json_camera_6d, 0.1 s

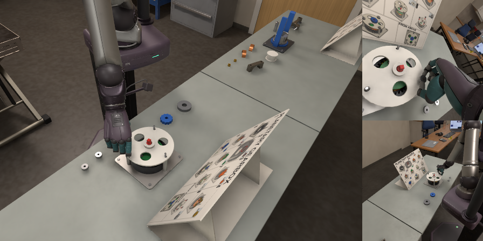R -171 89 814, -6 70 71, 24 70 -67, 8, tips 16 32 106, 18 64 109, 6 45 70, -10 42 63, -22 40 56. Base. Camera 1518, 7 -70 -71
{"arm": {"position": [-0.171, 0.089, 0.814], "rotation": [0.968, -0.132, 0.213, 0.243, 0.702, -0.669], "gripper": 0.008, "thumb": [0.016, 0.032, 0.106], "index": [0.018, 0.064, 0.109], "middle": [0.006, 0.045, 0.070], "ring": [-0.010, 0.042, 0.063], "little": [-0.022, 0.040, 0.056]}, "base": [0.000, 0.000, 0.000]}

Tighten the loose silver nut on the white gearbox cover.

{"arm": {"position": [-0.171, 0.090, 0.814], "rotation": [0.968, -0.131, 0.213, 0.242, 0.703, -0.668], "gripper": 0.006, "thumb": [0.018, 0.030, 0.105], "index": [0.018, 0.064, 0.108], "middle": [0.006, 0.045, 0.070], "ring": [-0.010, 0.042, 0.063], "little": [-0.022, 0.040, 0.056]}, "base": [0.000, 0.000, 0.000]}
